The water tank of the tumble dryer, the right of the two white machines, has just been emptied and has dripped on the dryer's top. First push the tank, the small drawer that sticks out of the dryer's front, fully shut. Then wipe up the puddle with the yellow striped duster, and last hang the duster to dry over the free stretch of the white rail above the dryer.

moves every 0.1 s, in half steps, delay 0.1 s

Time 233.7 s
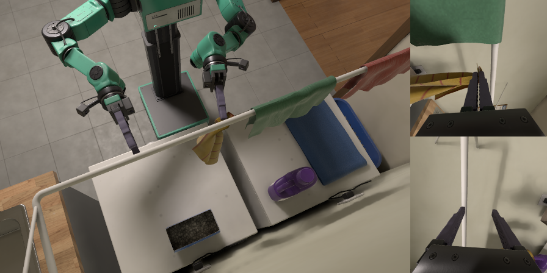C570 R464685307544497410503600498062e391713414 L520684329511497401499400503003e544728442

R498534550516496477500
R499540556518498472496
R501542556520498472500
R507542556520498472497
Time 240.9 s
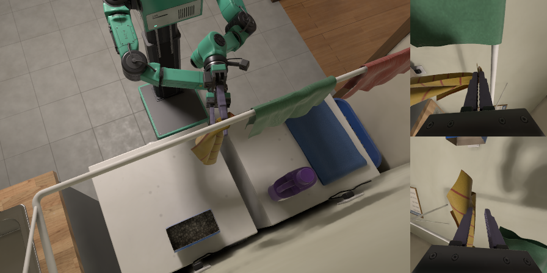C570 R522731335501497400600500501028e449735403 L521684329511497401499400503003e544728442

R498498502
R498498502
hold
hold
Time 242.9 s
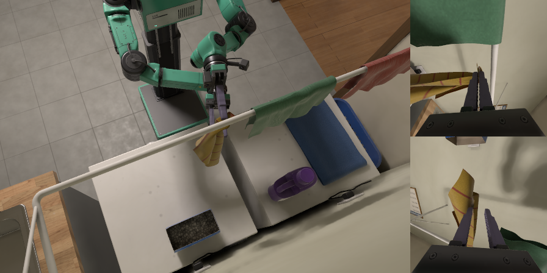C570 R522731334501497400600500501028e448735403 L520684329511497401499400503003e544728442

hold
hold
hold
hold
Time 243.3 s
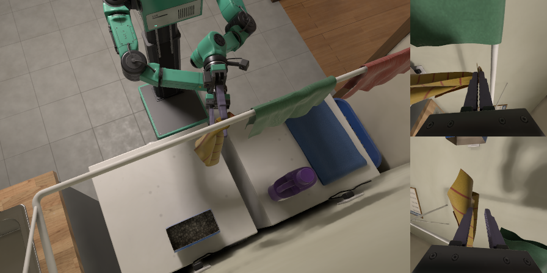C570 R522731334501497400600500501028e448735403 L520684329511497401499400503003e544728442

hold
hold
hold
hold
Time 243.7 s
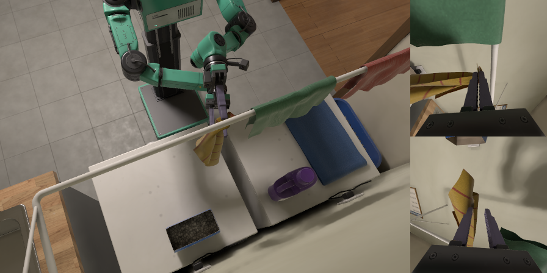C570 R522731334501497400600500501028e448735403 L520684329511497401499400503003e544728442

hold
hold
hold
hold
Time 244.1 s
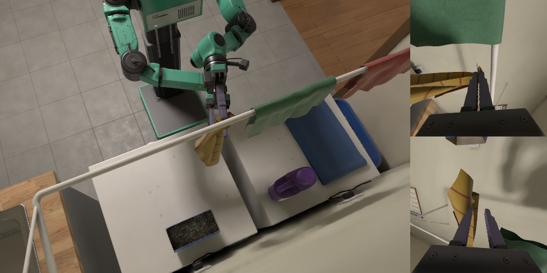C570 R522731334501497400600500501028e448735403 L520684329511497401499400503003e544728442

hold
hold
hold
hold
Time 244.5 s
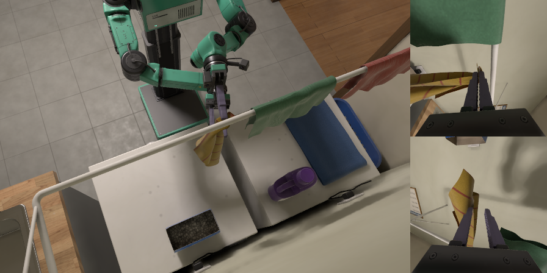C570 R522731334501497400600500501028e448735403 L520684329511497401499400503003e544728442

hold
hold
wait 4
R500500502498500500500
R496504504494506500500
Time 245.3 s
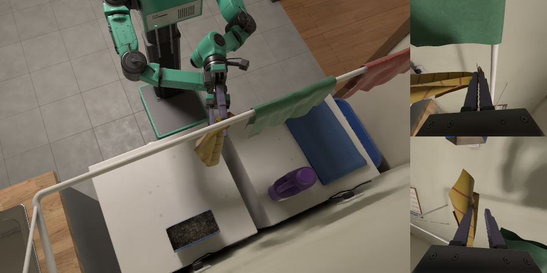C570 R522731334501496400600500501028e448735403 L520684329511497401499400503003e544728442

R494508504490512501500
R496512504488516501500e533502513
R498512500490516501500e537500515
R498506494494510500500e525504512
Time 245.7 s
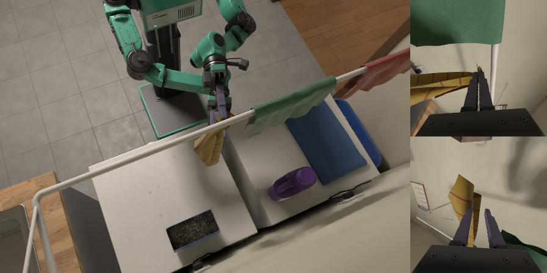C570 R521734334491489401600500491028e455736406 L520684329511497401499400503003e544728442

R497502490
R495500492
hold
hold
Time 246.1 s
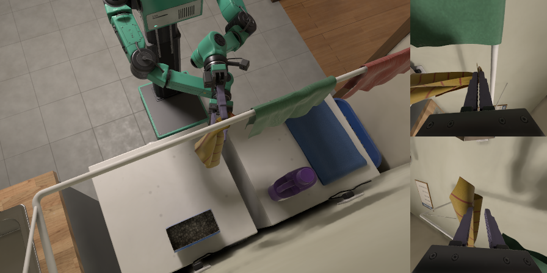C570 R521734332489488401599500489028e456737406 L520684329511497401499400503003e544728442

hold
hold
hold
hold
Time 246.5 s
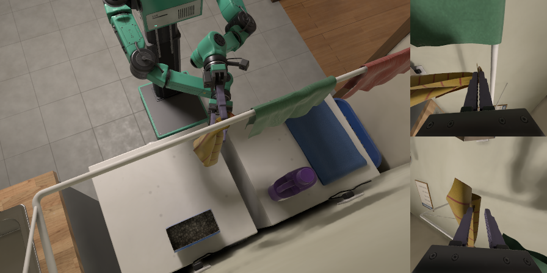C570 R521734332490488401599500489028e455737406 L521684329511497401499400503003e544728442

hold
hold
hold
hold
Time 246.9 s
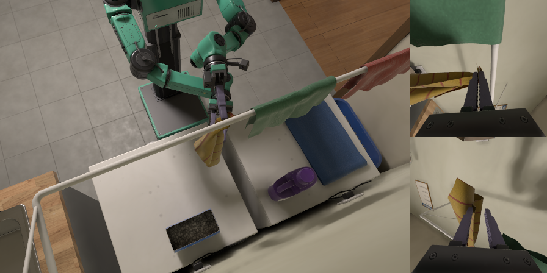C570 R521734332490488401599500489028e455737406 L520684329511497401499400503003e544728442

hold
hold
hold
hold
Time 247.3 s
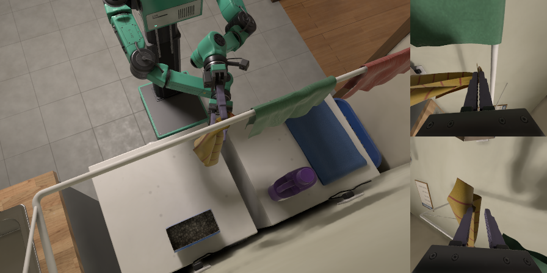C570 R521734332490488401599500489028e455737406 L520684329511497401499400503003e544728442

hold
hold
hold
hold
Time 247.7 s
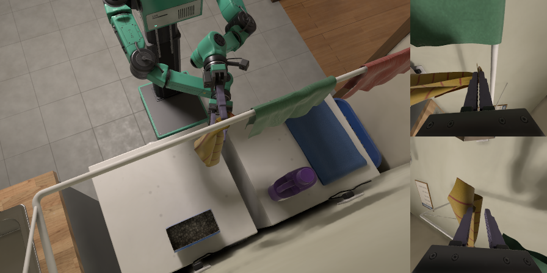C570 R521734332490488401599500489028e455737406 L520684329511497401499400503003e544728442

hold
hold
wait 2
R498496500500500500472
R498496498
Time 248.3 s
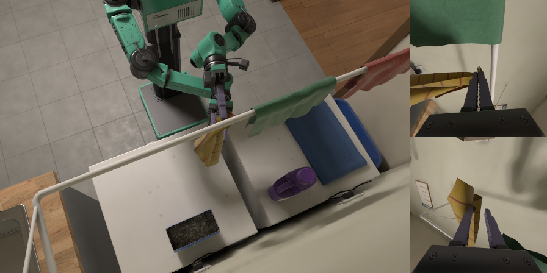C570 R521734332490488401599500489028e455736406 L520684329511497401499400503003e544728442

hold
hold
hold
hold
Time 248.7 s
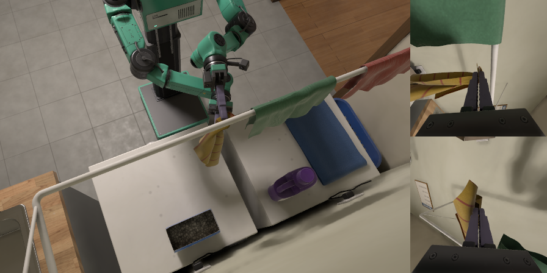C570 R521734331490488401599500489002e455736406 L520684329511497401499400503003e544728442

hold
hold
hold
hold
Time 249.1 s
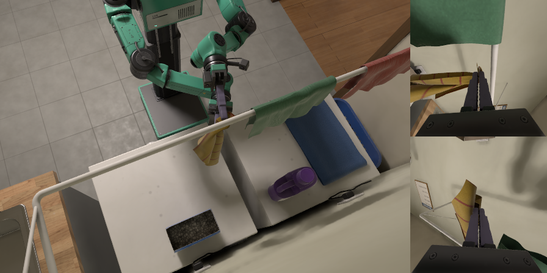C570 R521734331490488401599500489002e455736406 L520684329511497401499400503003e544728442

hold
hold
hold
hold
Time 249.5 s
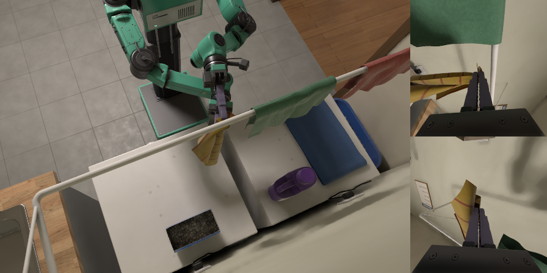C570 R521734331490488401599500489002e455736406 L520684329511497401499400503003e544728442

hold
hold
hold
hold
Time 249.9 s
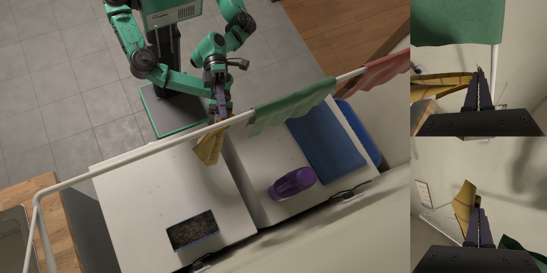C570 R521734331490488401599500489002e455736406 L520684329511497401499400503003e544728442

hold
hold
hold
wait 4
R490488523502492502500 L499494508
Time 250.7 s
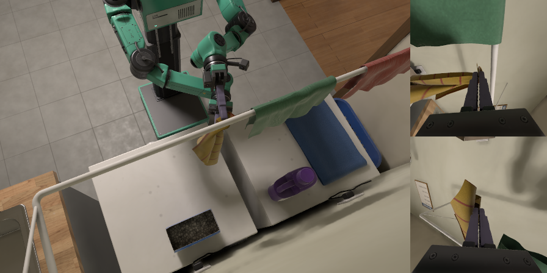C570 R521734331490488401599500489002e455736406 L520684329511497401499400503003e544728442

R482478546504484504500 L499488514
R472472554502480506500 L496484518
R471470557502480506500 L496484518
R471470557503480508500e437488487 L497486516
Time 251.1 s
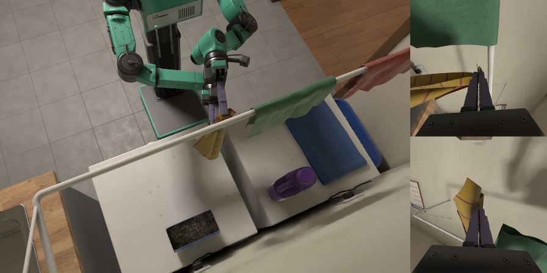C570 R516729342504491400600504504002e441736401 L520682332511497401499400503003e545727442

R474470554503480510500e433480490 L499486516
R472470545503480514500 L502486520
R465468533502480520500 L504486522
R461468515498484524500 L502486522e510494503
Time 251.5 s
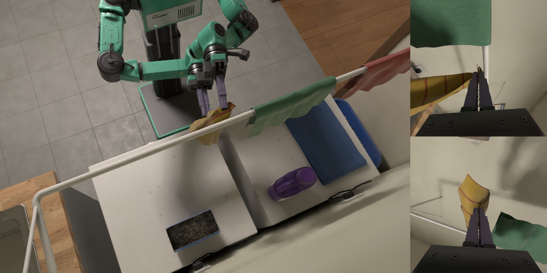C570 R510723351521495402597515520002e425731400 L521679335511497401499400503003e546727443

R460472501494488527500 L500486520e510494505
R461476495494488529500 L500486520500498500500e506494503
R463476493494488529500 L502488520
R463474493494490529500 L502490520
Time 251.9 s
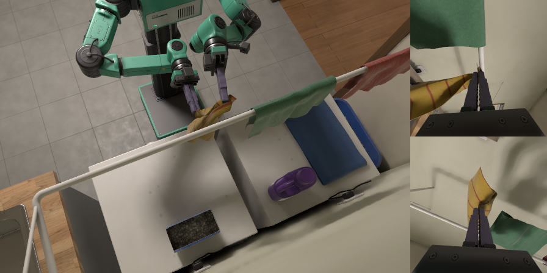C570 R501718350531497405590535528002e410726402 L520677339512497401499400503003e548726443

R463474493494490529500 L502490520
R463474493494488529500 L502488522
R463474493494488529500 L502488522
R463472495492490529500 L502488520500498500500
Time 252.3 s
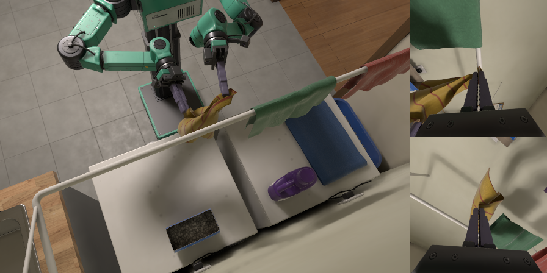C570 R493712348539500408577555533002e397722408 L521675343511497401499400503003e550725444

R467468495492492529500 L504488520
R473462492490494529500 L504488520
R477456492488494527500 L506488522500498500500
R481450494486496527500 L508488521
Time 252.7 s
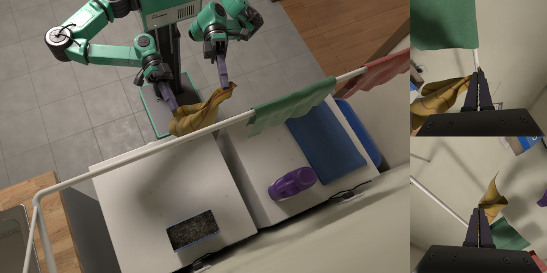C570 R486705345544503410562572532002e390719414 L521672347513497401499400503003e551725445

R485446493486498527500 L508488519
R487442493486500527500 L508488519
R487442491484500527500e500472504 L508488519500498500500
R487442493484500527500e500478502 L508488519
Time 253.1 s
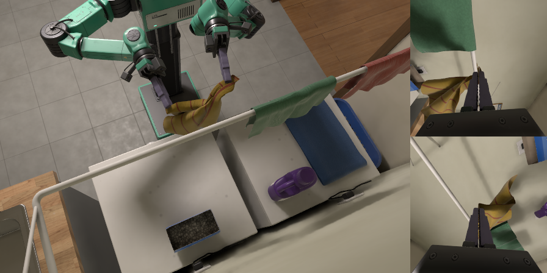C570 R483693343544502410545586524002e389714415 L522670350514497401499400503003e552724445

R485440493484500527500e502484500 L506486520500498500500
R487442493484498527500e502480502 L504486520
R487442493484498527500 L506488520
R487442493484500527500 L508488519498498500500
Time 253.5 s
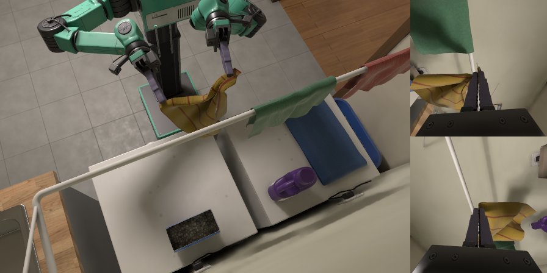C570 R480680340545501411526596514002e389710416 L523668353514497401499400503003e553723446

R489444493484500525500 L508488519
R492450495488498521500 L507490517500498500500
R492462497491500517500 L505492514
R494478500493500511500
